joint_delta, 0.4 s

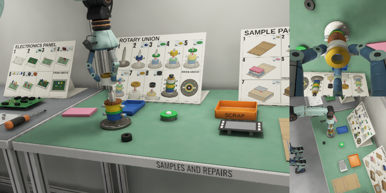R joints 3 21 74 0 75 -63, 533 -24 173, 0 0 -100, 50 87 0, 47, tips 0 -32 146, 28 16 146, -26 15 146. Torso joints 193. Camera -226 -483 352, 88 39 -28, 38 -92 -9

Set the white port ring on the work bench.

R466451563494487535485t500522492i475484487m525484487
